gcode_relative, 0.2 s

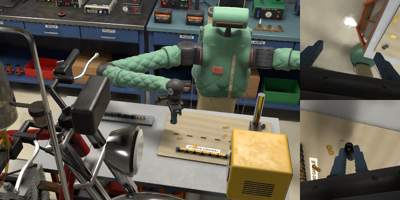R 656 -277 81, 0 0 -100, -94 -33 0, 17. L 647 427 279, 0 0 -100, 0 -100 0, 110. Base. Camera 2142 -201 1342, -79 -11 -60, -12 99 -1

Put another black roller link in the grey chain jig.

T1 G91 G1 X-12.8 Y-39.3 Z-0.5 A0.0 B-0.2 C-4.5 S0.4
